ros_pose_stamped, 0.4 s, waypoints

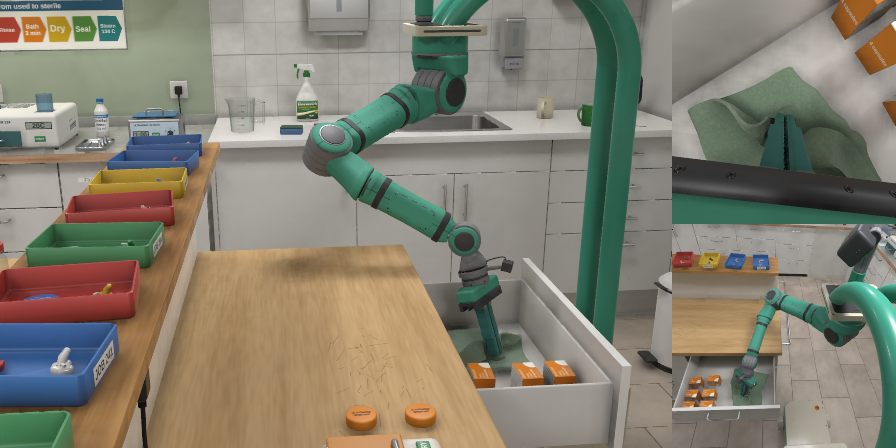R 10 475 693, -25 21 -94, 65 76 0, 3. Camera 502 2066 1507, -7 -95 -29, -100 8 -1
pose: {position: {x: 0.0098, y: 0.4751, z: 0.6927}, orientation: {x: -0.345, y: -0.924, z: -0.056, w: 0.156}}
gripper: {position: 0.0027}

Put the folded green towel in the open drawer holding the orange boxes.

pose: {position: {x: 0.0048, y: 0.4968, z: 0.7174}, orientation: {x: -0.361, y: -0.911, z: -0.075, w: 0.183}}
gripper: {position: 0.0006}
